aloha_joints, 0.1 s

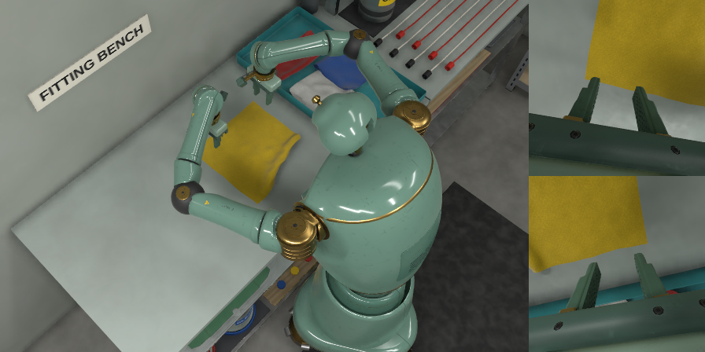R joints 111 28 -87 90 126 -114 10, 624 -124 853, 4 0 -100, 100 -2 4, 45. L joints 102 24 -73 88 126 -128 18, 627 113 853, 4 1 -100, -100 -3 -4, 44. Torso joints 158. Base. Camera -157 711 2330, 33 -36 -87, -73 -69 1
[1.776, 0.425, -1.273, 1.529, 2.192, -2.239, 0.316, 0.40, 1.940, 0.488, -1.511, 1.563, 2.206, -1.985, 0.179, 0.41, 0.158, 0.000, 0.000, 0.000]

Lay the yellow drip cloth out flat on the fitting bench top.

[1.765, 0.407, -1.257, 1.481, 2.166, -2.245, 0.254, 0.40, 1.936, 0.479, -1.507, 1.538, 2.196, -1.988, 0.155, 0.41, 0.158, 0.000, 0.000, 0.000]
